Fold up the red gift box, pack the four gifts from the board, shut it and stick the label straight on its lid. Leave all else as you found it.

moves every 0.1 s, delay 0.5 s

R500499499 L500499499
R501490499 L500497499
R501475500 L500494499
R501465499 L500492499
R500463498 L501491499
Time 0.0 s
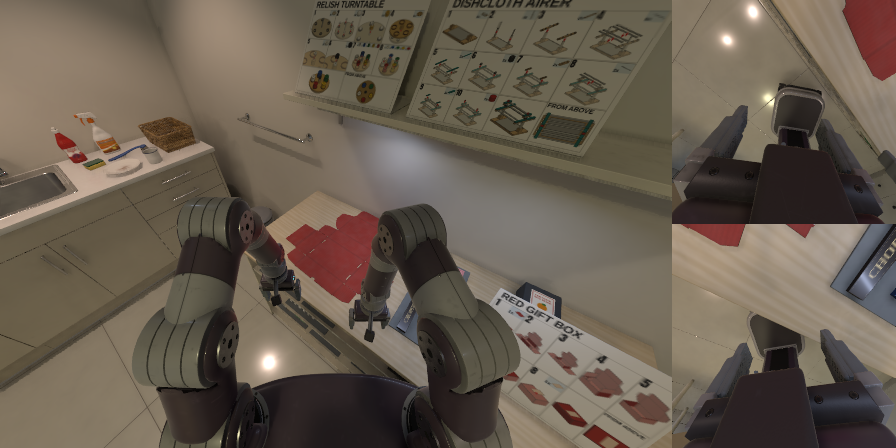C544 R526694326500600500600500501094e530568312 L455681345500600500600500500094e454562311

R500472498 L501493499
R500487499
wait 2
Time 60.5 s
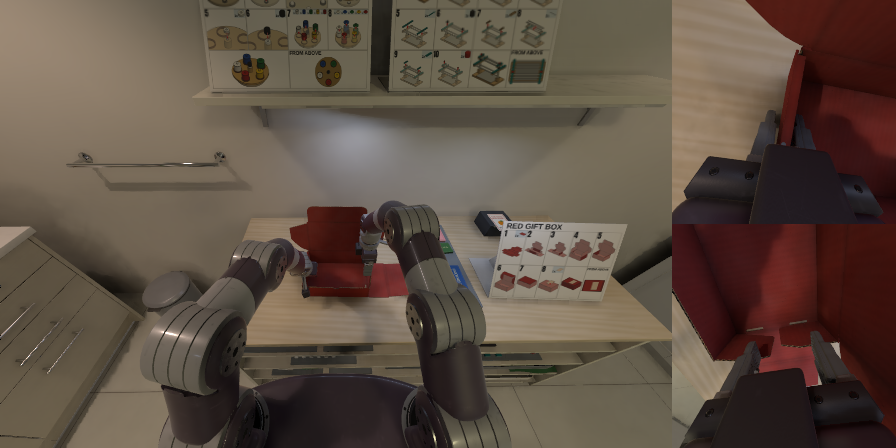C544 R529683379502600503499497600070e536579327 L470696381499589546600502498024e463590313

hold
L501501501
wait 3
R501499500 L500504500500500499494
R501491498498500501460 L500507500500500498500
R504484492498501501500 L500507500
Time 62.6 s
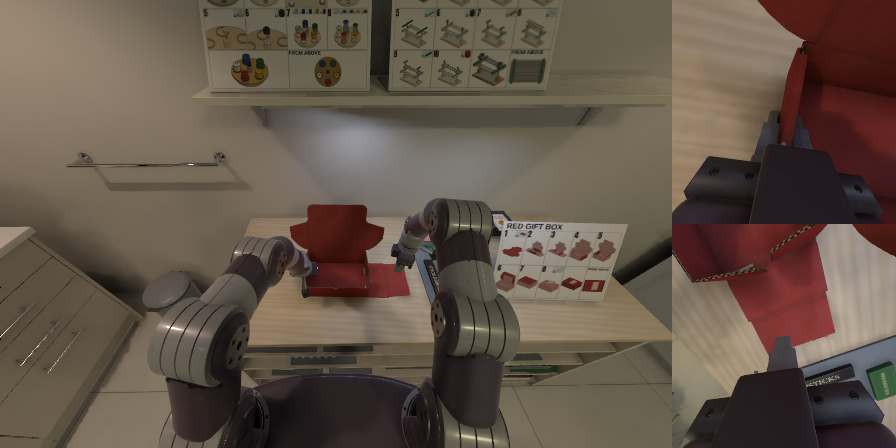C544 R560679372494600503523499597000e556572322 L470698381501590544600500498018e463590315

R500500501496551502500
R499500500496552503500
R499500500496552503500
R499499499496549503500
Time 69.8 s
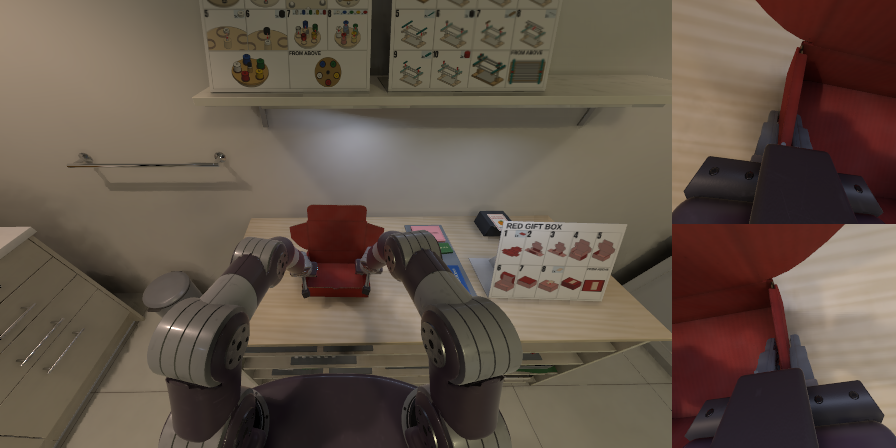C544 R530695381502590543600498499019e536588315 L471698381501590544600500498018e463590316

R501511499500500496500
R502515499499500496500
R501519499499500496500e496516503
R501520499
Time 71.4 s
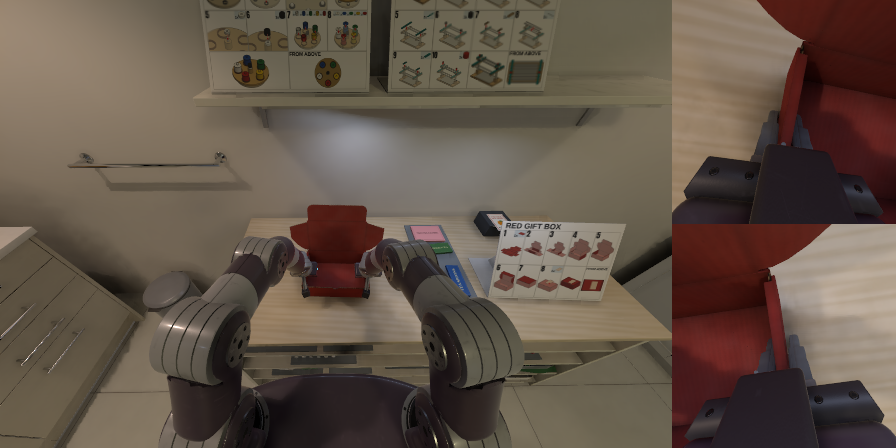C544 R531698381506590544600494500017e535592315 L470698382501590544600500498018e463590317

hold
hold
R502516498501503500503
R502510496501503502509 L499506502502500500512
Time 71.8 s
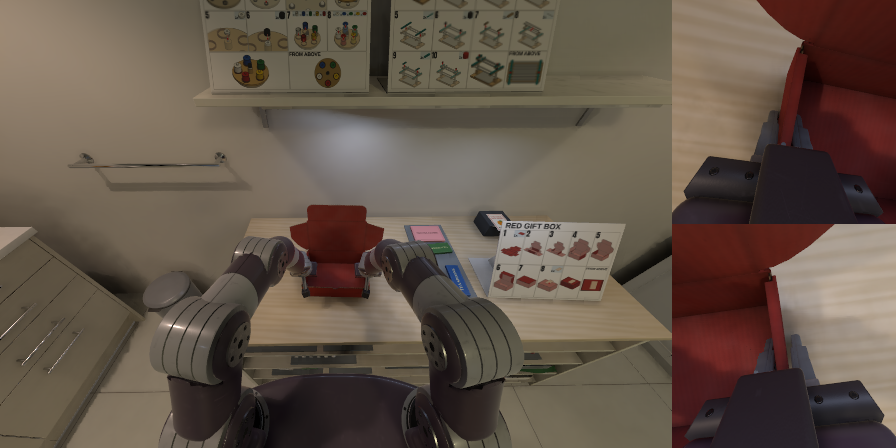C544 R531698382507590544600492501021e535592316 L470698382501590544600500498018e463591318

R501505495501503503500 L499503501502501501500
R499499497503502503505 L499498501502501502516
R499494502 L500494501
R499489501503501500500 L501489499501500500500
R498480493498501501500 L501480491497500499500
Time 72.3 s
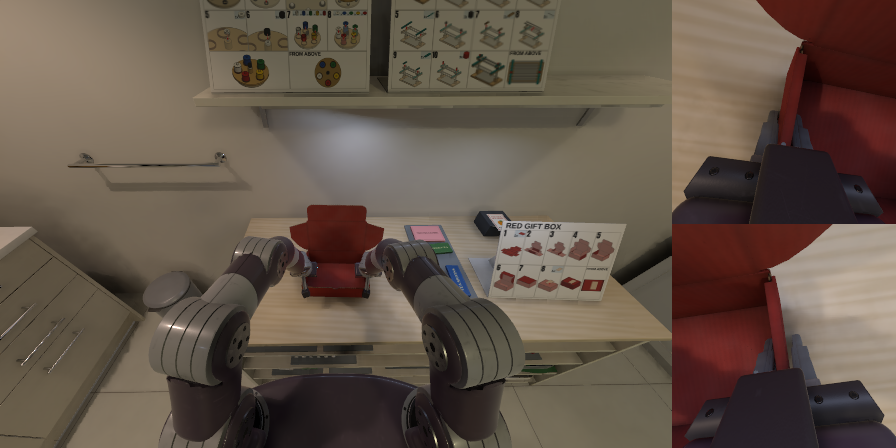C544 R531698381505590544600495500030e535591315 L470698381501590544600500498018e463590316

R497473485492500502500 L501473483492500499500
R498474486491500501500 L501474485491500499500
R500477492492500500500 L500478491491500500500
R501479494492500500500 L499481493492500500500
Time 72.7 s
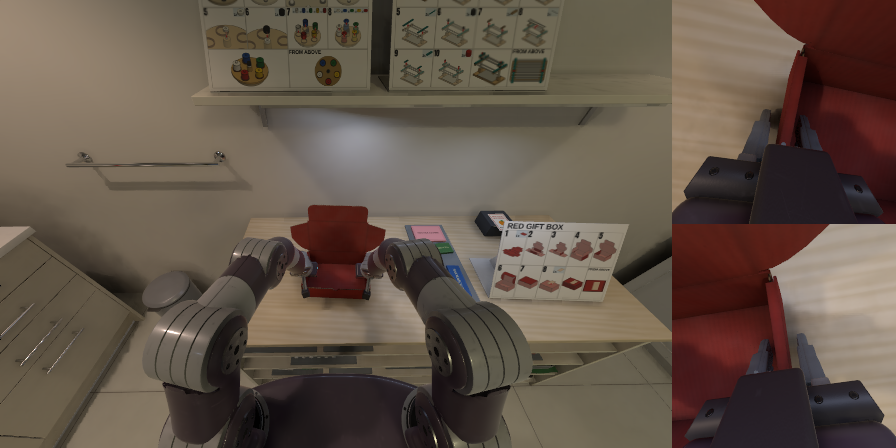C544 R530697378503590543600498498035e536589312 L470696380500590544600502498036e463589313

R501480493492500500500 L499482492492500500500
R502480492492500500537 L499481492492500500465
R518485494494500501500 L491485488491501500500
R538491496496500501500 L480491486490500500500
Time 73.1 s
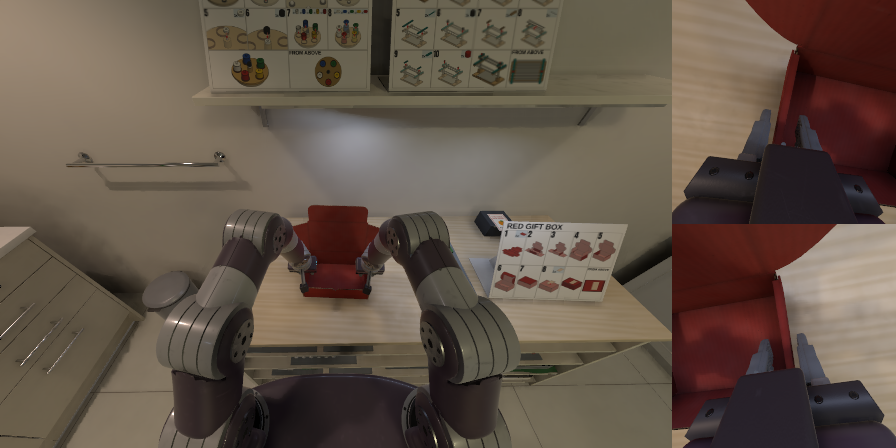C544 R529686374501594535600499498035e535575316 L471685375501593535600500498036e464575318

R549495498497500500500 L474495486490500500500
R551497499498500500500 L474495486491500500500
R551499498498500500500 L482497490494500500500
R551501498498500499500
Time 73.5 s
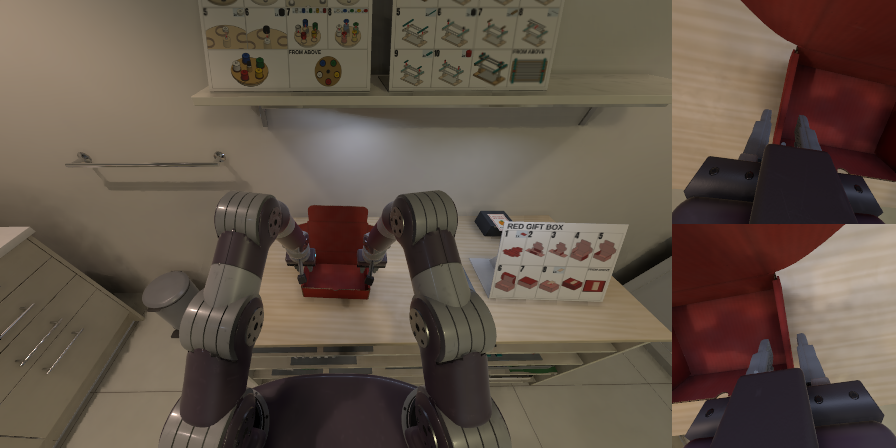C544 R531678371501597524600499498049e536565318 L470677372501597525600500498018e463565318

R551503498498501499500
R552504500498501499500 L500499499500500501500
R551505500
R551505499498500499500
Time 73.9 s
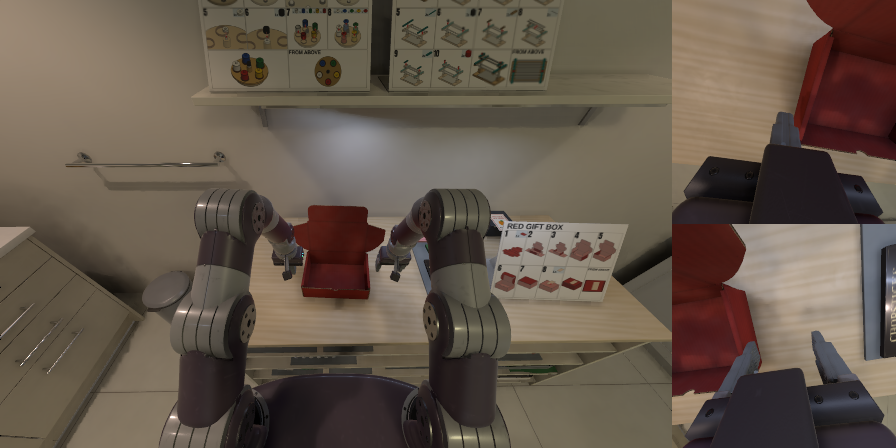C544 R551676370500598520600501498072e548563317 L460675367501599512600499497000e457563317

R551504499
R551504500498500499500
R551504500498501499500
R551505500498501499500
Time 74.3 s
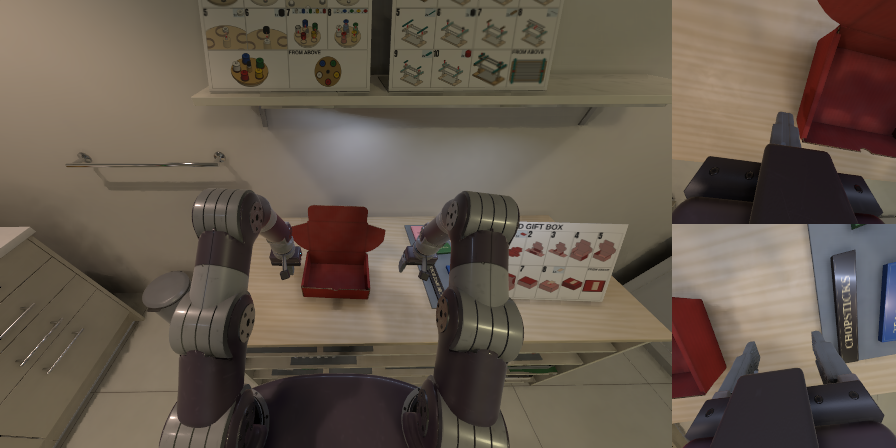C544 R573678370500599517600500498072e560566318 L459675367500599511600500497000e456563317

R550505500
R549508500498500499500
R543518499498500499500
R535527498
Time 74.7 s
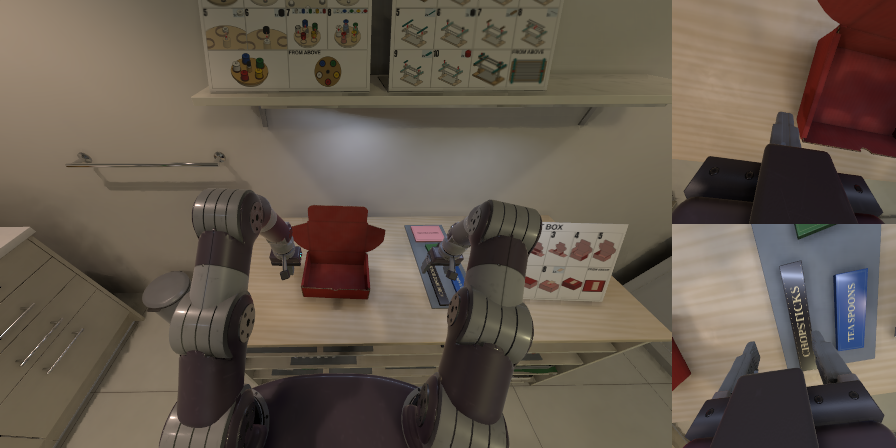C544 R595680370500599514600500498072e573571318 L459675367500599511600500497000e456563317

R521521499499501499500
L499500499
R500500499
hold
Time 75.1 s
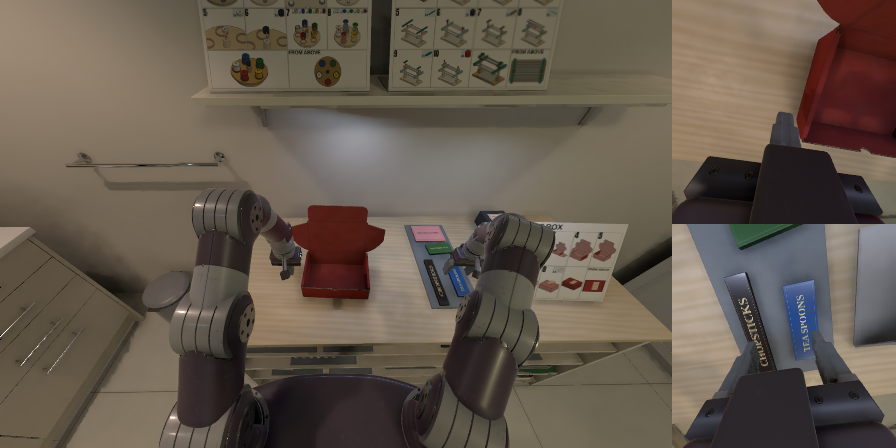C544 R616683371500599511600501497072e585581318 L459675367500599511600500497000e456563317

R500499499
hold
L499499499
hold
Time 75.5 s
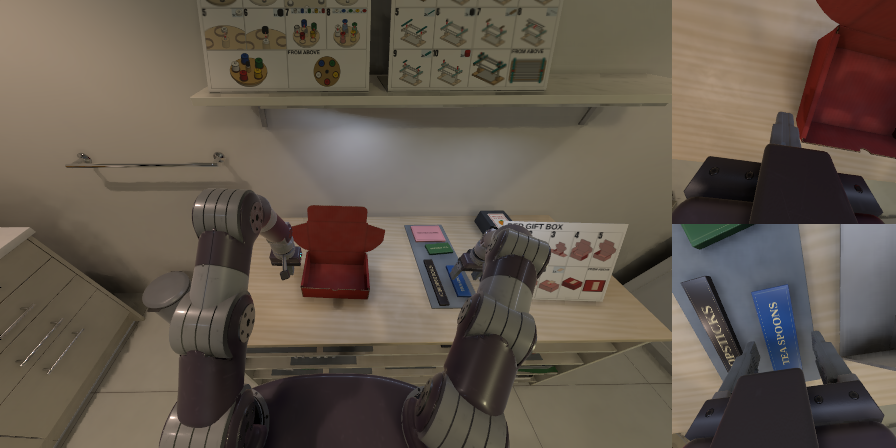C544 R623690370500600509600500497072e590591319 L458675366500599511600500497000e455563317

hold
hold
R497511499501501500500 L499499499
R496522500501502500495
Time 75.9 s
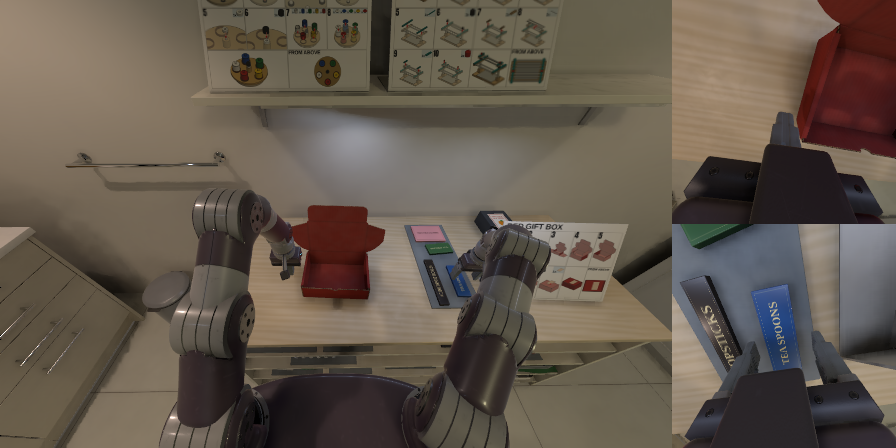C544 R624690370500600509600500497072e591591319 L459675367500599511600500497000e456563317

R496520500
R498512499
R499505498
hold
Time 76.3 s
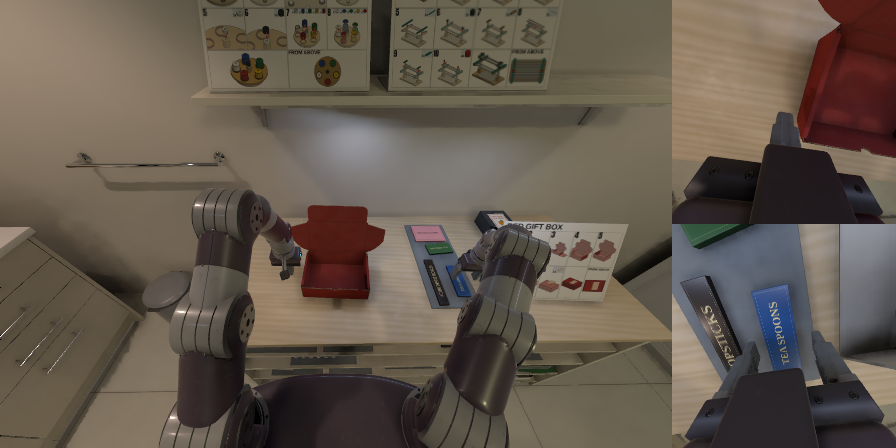C544 R624691371501600510600500497072e591591319 L459675366500599511600500497000e456563317

R499499499
R499499499500500500473
hold
hold
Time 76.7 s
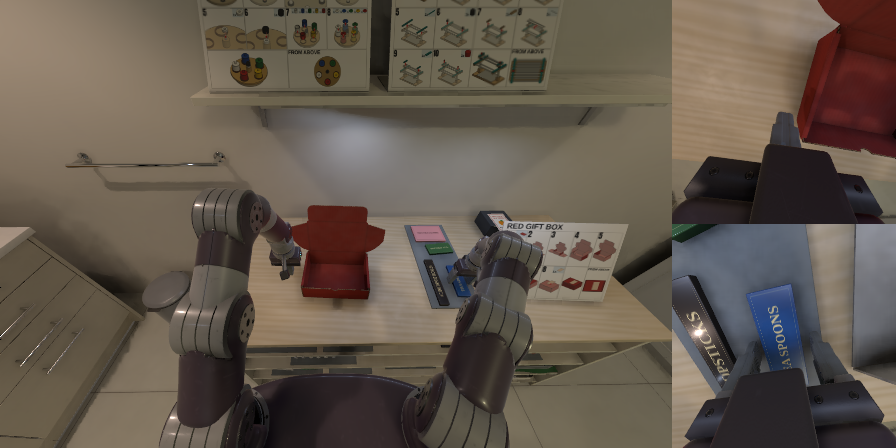C544 R623699370500599510600500495067e591597320 L458675366500599510600500497000e456563317

hold
R499496499
R499484499
R499473500
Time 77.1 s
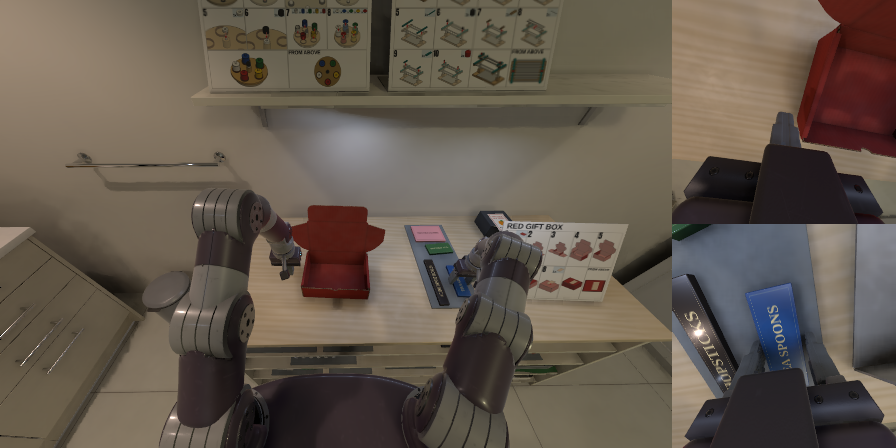C544 R623699370500599510600500495050e591597320 L458675366500599511600500497000e456563317

R499478500
R499491499
R499498499
hold
R497495499500499500500
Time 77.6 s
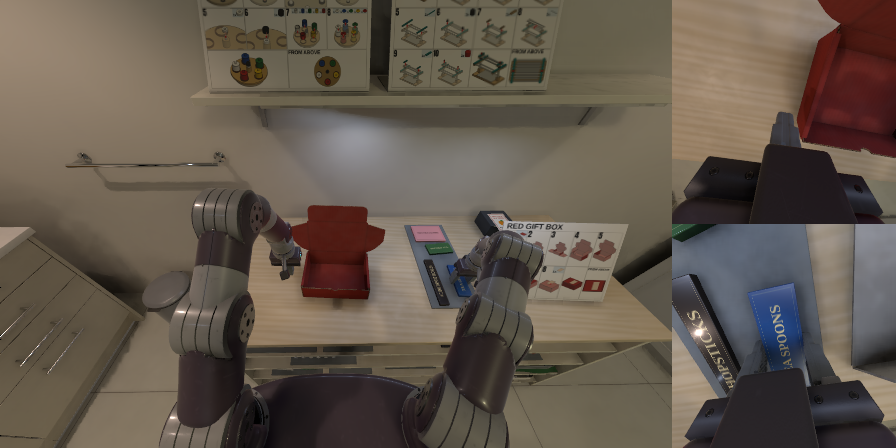C544 R622697370500599510600500495049e591595320 L458675366500599510600500497000e455563317

R487479498500492500500
R474463498500485499500
R461465497500482500500
R452476496500481500500
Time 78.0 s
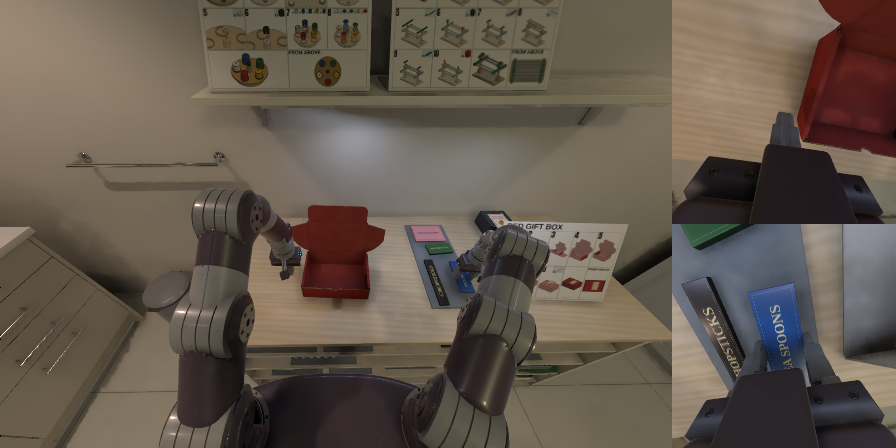C544 R623691371500599510600500495049e590591319 L459675366500599511600500497000e456563317

R447487496499481501500
R444493495499480501500
R443496495500480501500
R443498495500481500500
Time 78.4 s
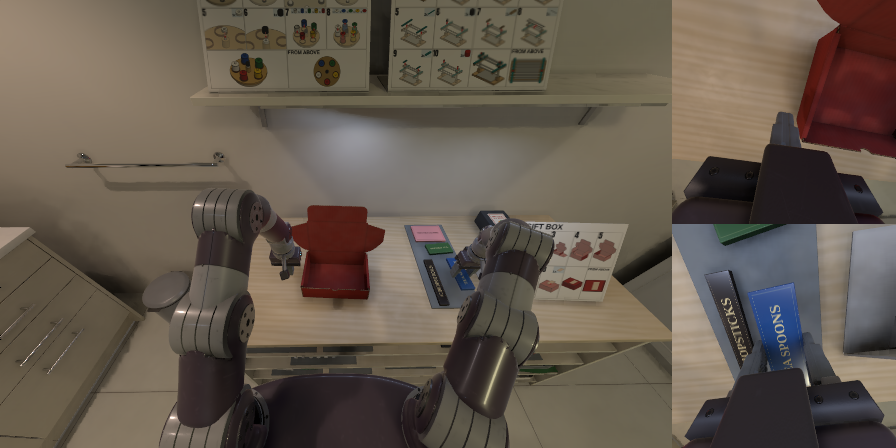C544 R617684370500599510600499506049e586583318 L458675366500599510600500497000e455563317

R443498495500481500500
R444497495500480501500
R444497494499480501500
R444496494499481501500
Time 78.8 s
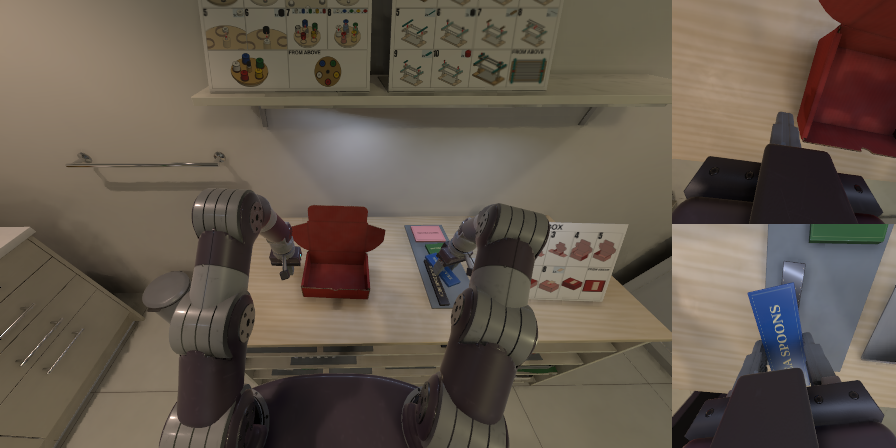C544 R596677369497599510594499534049e575572317 L459675366500599510600500497000e456563317

R443496495500481501500
R443497497500480501500
R444498500500480501500
R445498505500481501500
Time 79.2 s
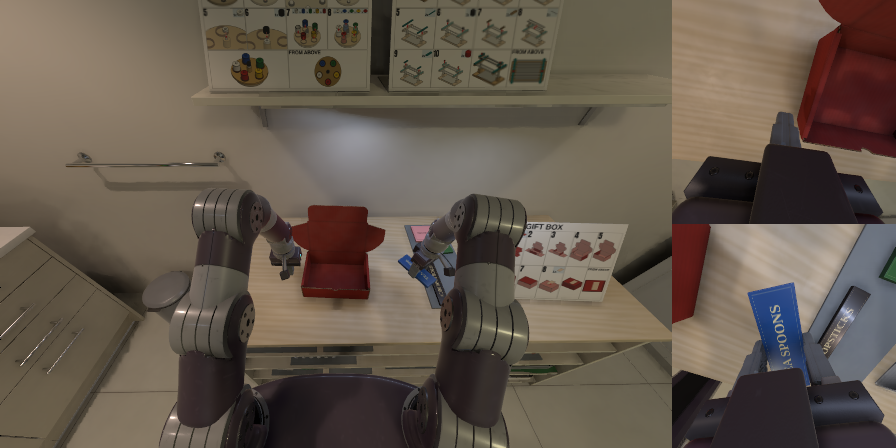C544 R572677368495599509580499560049e563567318 L459675366500599510600500497000e456563317

R445499511500481501500 L500499499
R446500516500481501500
R447502518501481501500
R448502519501480501500
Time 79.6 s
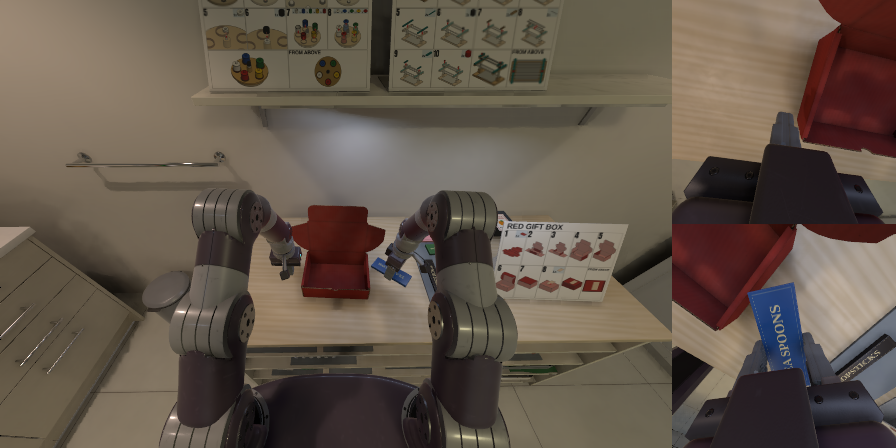C544 R548676366493600506560499580049e550565318 L459675366500599510600500497000e456563317

R448502519501480501500
R452501518501482501500
R470501511501489501500
R489500503
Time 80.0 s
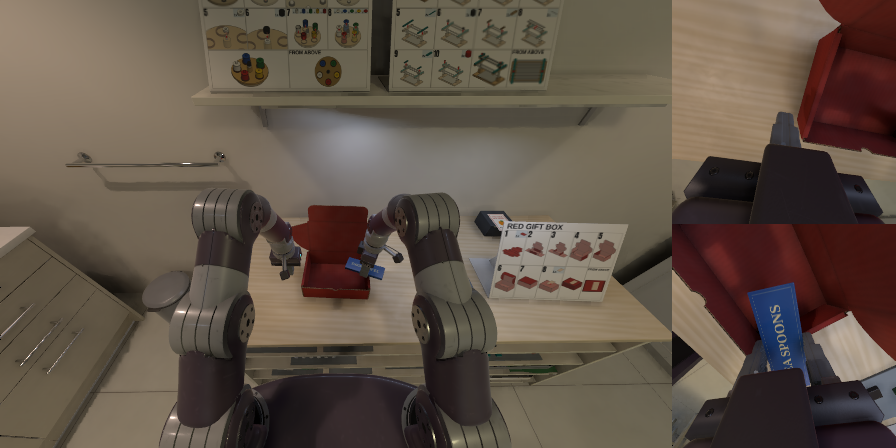C544 R524676371491600503535500594049e537568320 L459675366500599511600500497000e456563317

hold
R501499499500500500500
hold
R500499500
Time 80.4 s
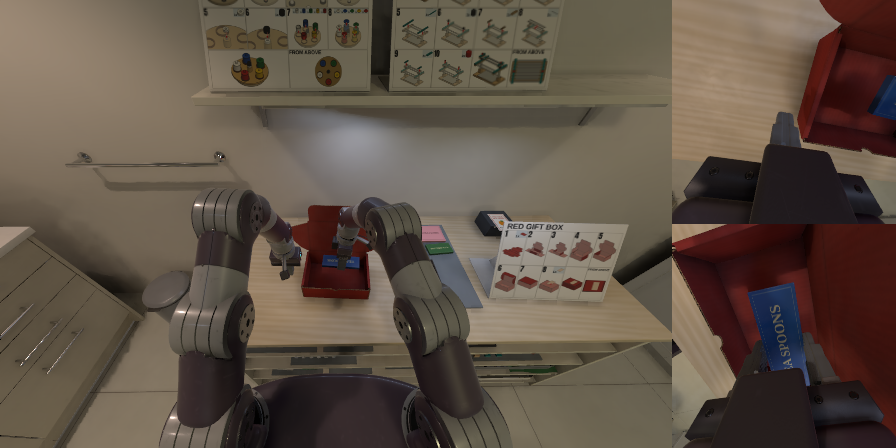C544 R503677379491600500507500600049e526578325 L459675366500599511600500497000e456563317

R500502500
R501518500
R502536500
R503545501
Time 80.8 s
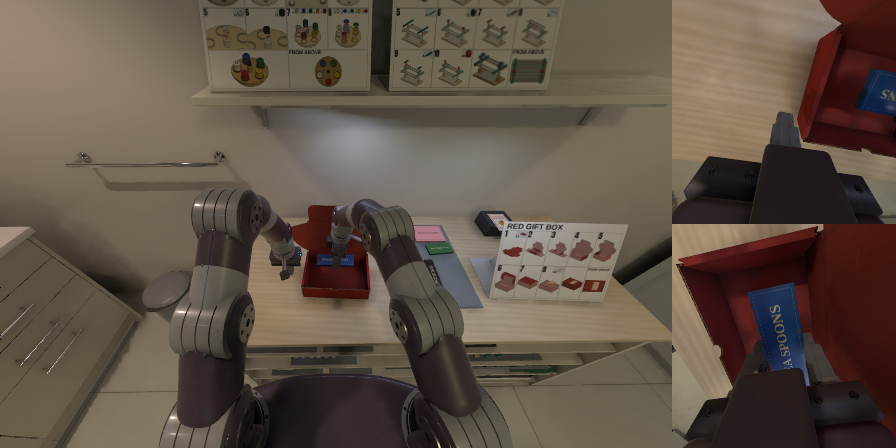C544 R500677380490599501504500600049e524580325 L459675366500599511600500497000e456563317

R502545501
R501532500
R501518499501500500515
R501507499501500500510
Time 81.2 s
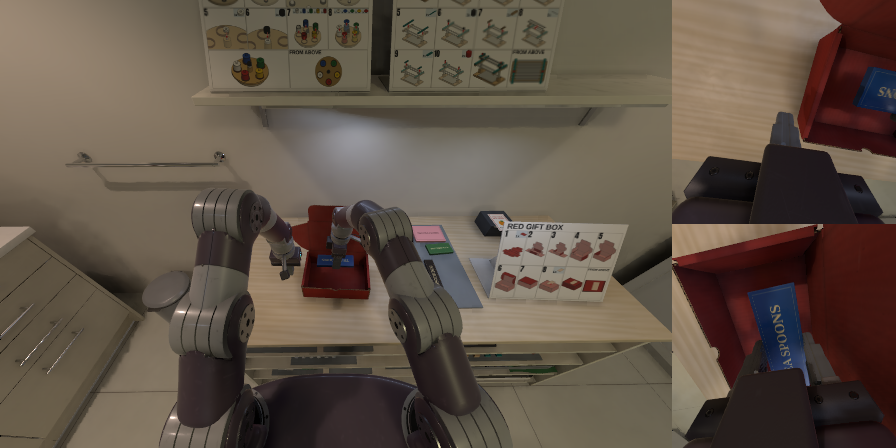C544 R500680380490600500504500600049e524583326 L459675366500599511600500497000e456563317

hold
hold
hold
R500498499
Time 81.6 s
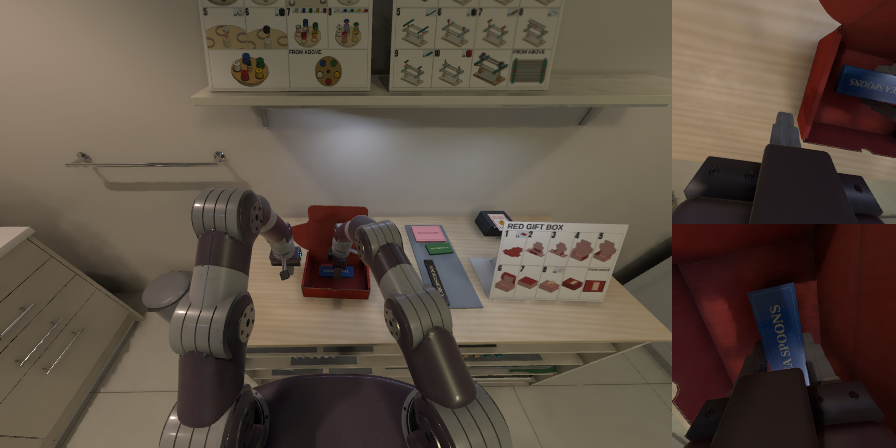C544 R501698381490600500504500600049e523595330 L459675366500599510600500497000e456563317

R500493499
R500475498
R501457498
R500447498
R504450498499501500503
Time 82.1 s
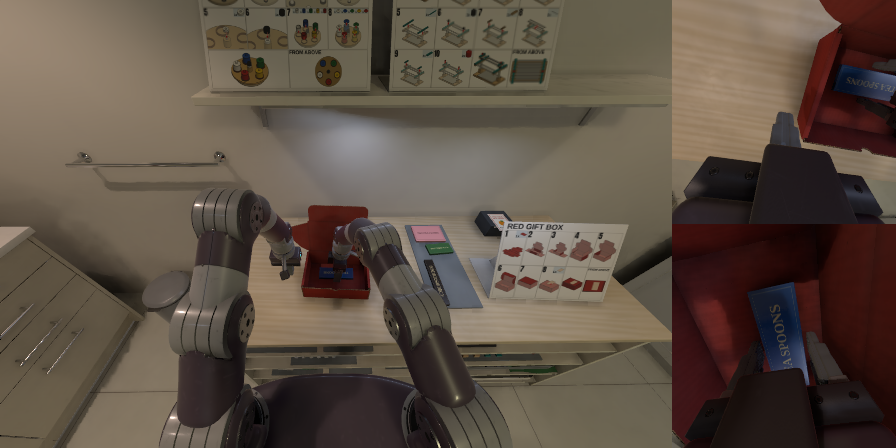C544 R501700381490600501504500600059e523597331 L459675366500599511600500497000e456563317

R522468494499507499500
R542487491499513499496
R552496489499516499500
R554497488498516498500
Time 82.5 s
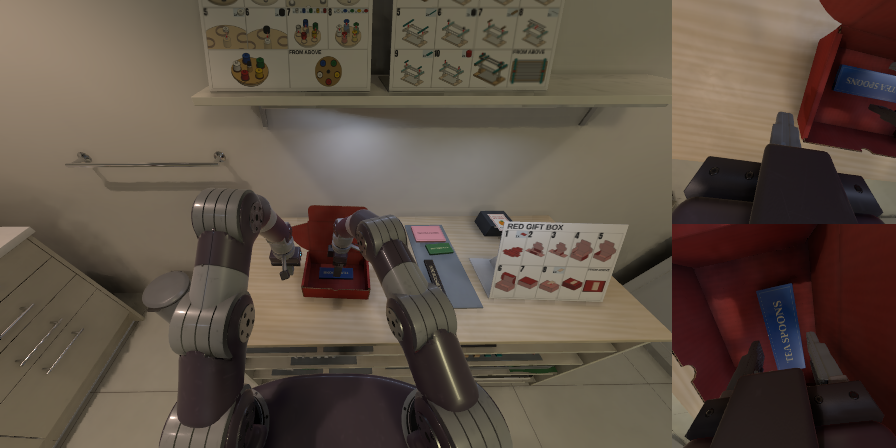C544 R501688381490599501504499600059e524589328 L459675366500599510600500497000e456563317

R555498487498516498500
R555498487499517498500
R554498487499517498500
R553499489499517498500
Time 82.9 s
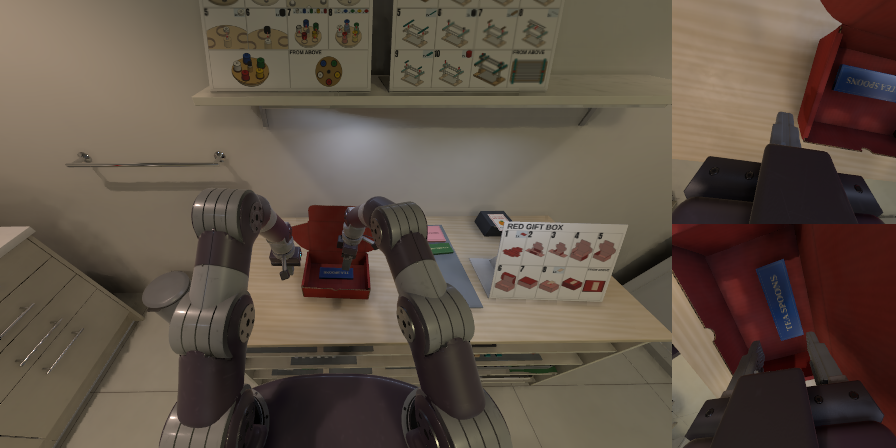C544 R513677378491600502517500598058e530577324 L459675366500599510600500497000e456563317

R554501491498517498500
R554502494498516498500
R554505497499516498500
R554507499499517498500
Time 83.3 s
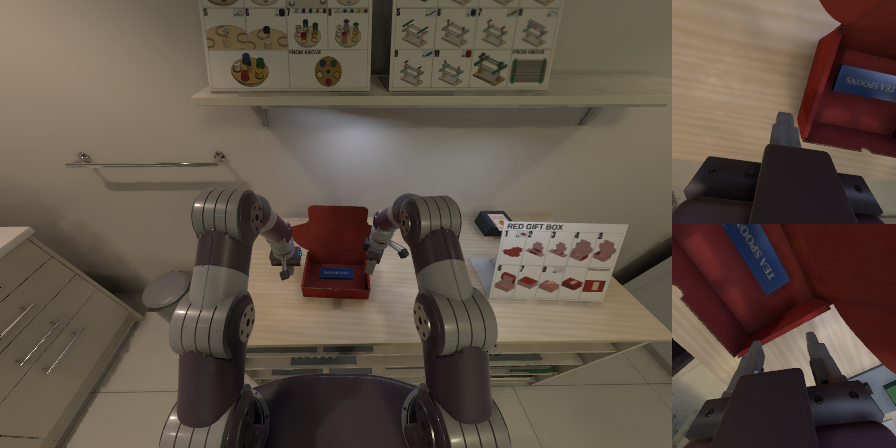C544 R533676374493600502538501592058e541570322 L459675366500599510600500497000e456563317

R554507500499517498500
R554507500499517498500
R555508499499517498500
R553511499499516497500
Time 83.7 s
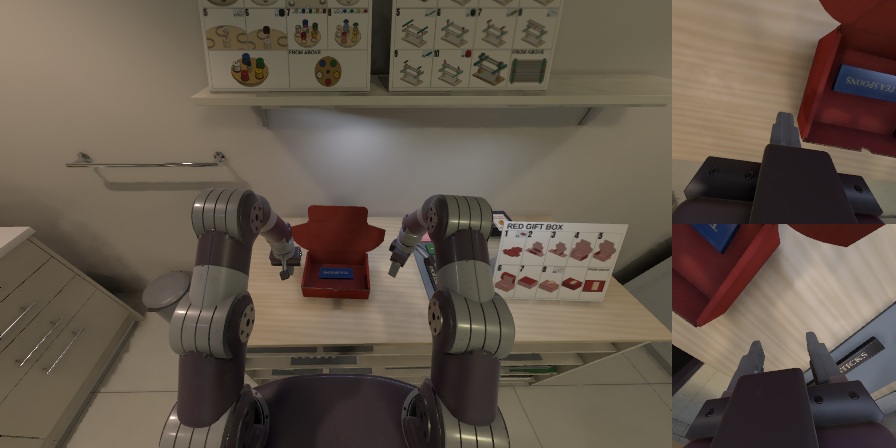C544 R559677370495600502562502578058e554569321 L459675366500599511600500497000e456563317

R546522499500516497500
R536530499500519498500
R521521499500532499500
R507507499500542499500
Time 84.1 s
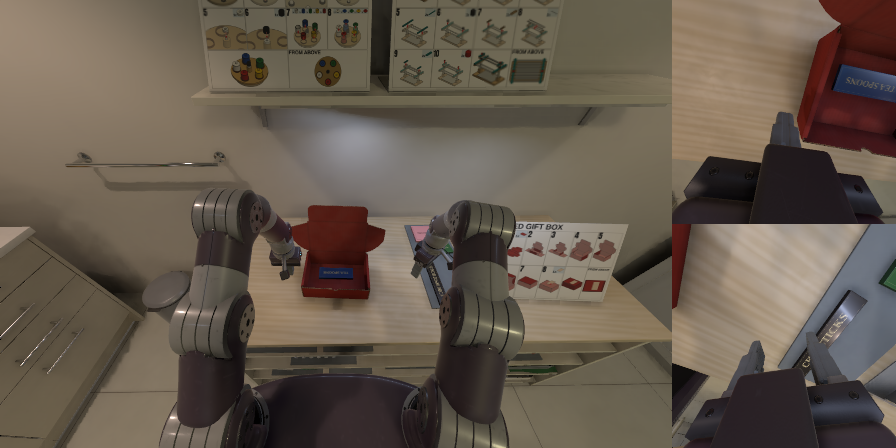C544 R582680370497600501580502560058e566574321 L459675366500599511600500497000e456563317

R500499499500529499500
R499498499500511499500
hold
hold
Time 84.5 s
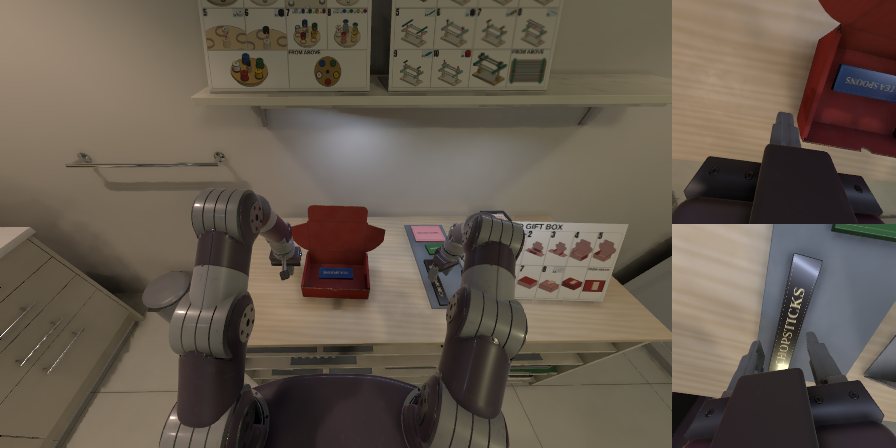C544 R599690370499600500594501535058e577584323 L458675366500599511600500497000e456563317

R498511502500499500500
R498522504500499500495
R498521503
R499512501
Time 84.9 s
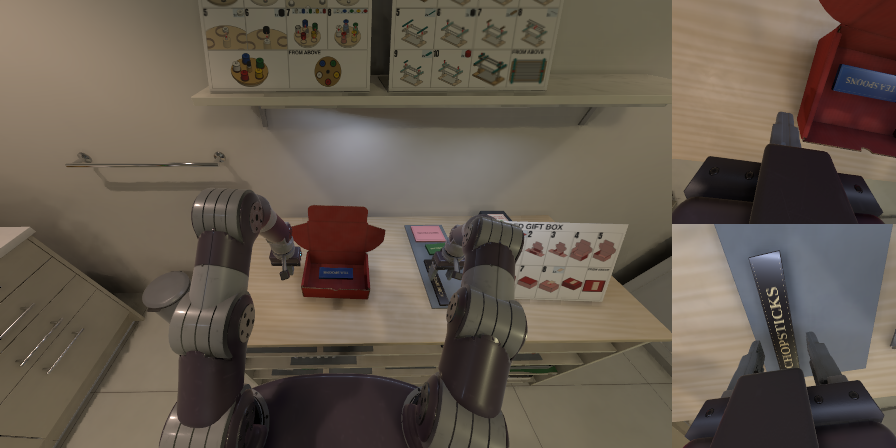C544 R601691370500600500600500501058e578586323 L459675366500599511600500497000e456563317

R499505499
hold
hold
R499499499500500500473
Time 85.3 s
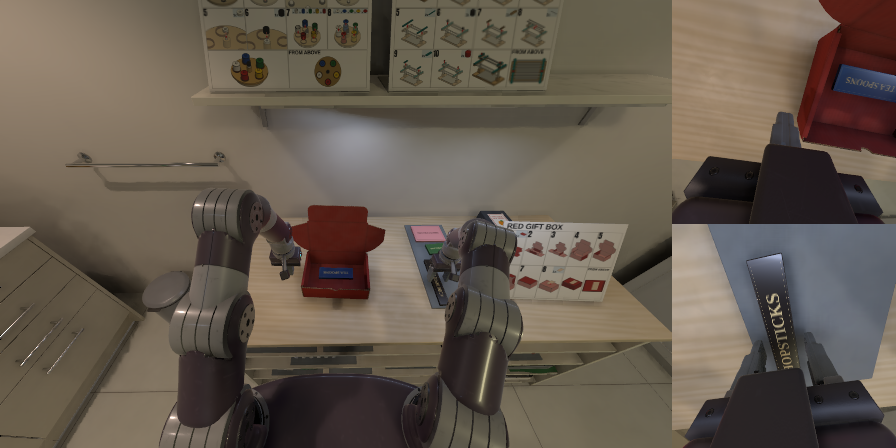C544 R600697372500600499600500501053e578591325 L459675366500599511600500497000e456563317

hold
hold
hold
R500496499
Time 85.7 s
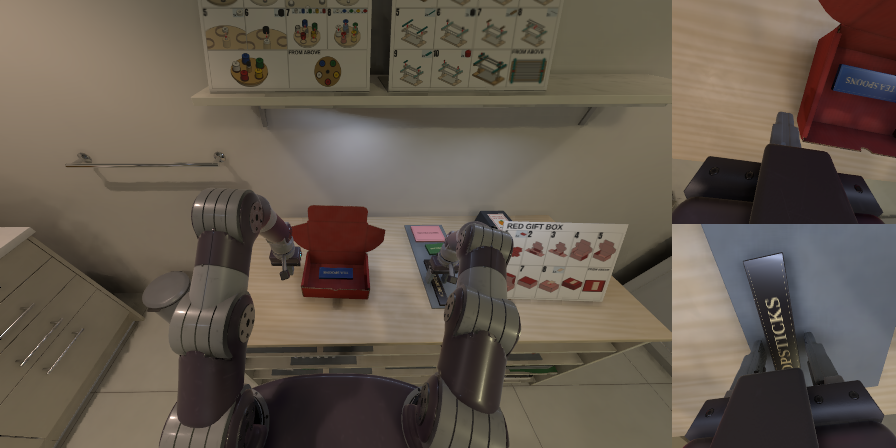C544 R600699372500600500600500502053e579594326 L459675366500599511600500497000e456563317

R500483499
R499473499
R499479499
R499491499
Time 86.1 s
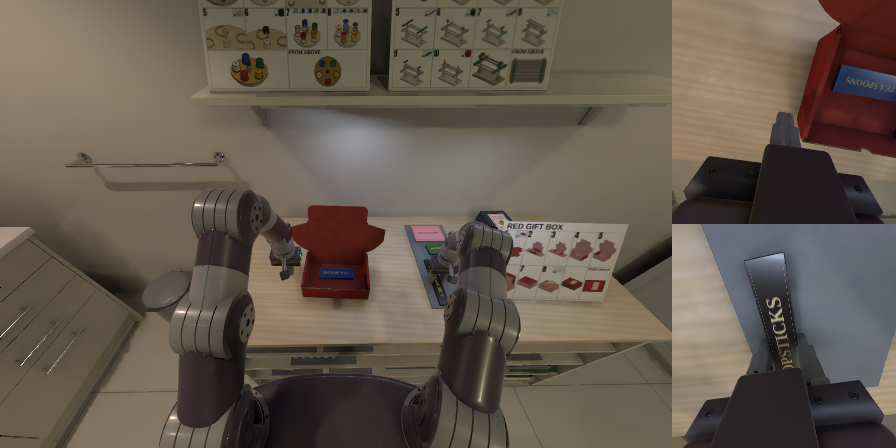C544 R600700372500600499600500502035e578594326 L459675366500599511600500497000e456563317

hold
hold
R489483498500492500500
R478467497501484500500
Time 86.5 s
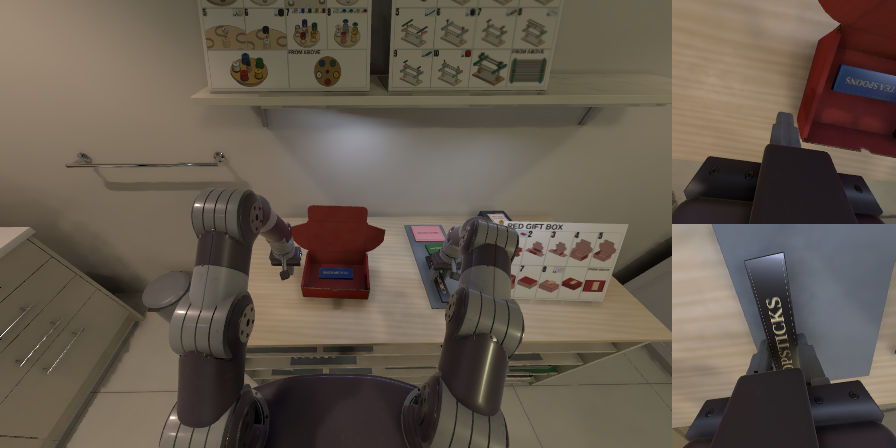C544 R600692372500600500600500502035e578589325 L459675366500599511600500497000e456563317

R469466496500482500500
R463474495499482500500
R460483494499482500500
R458489494500482500500
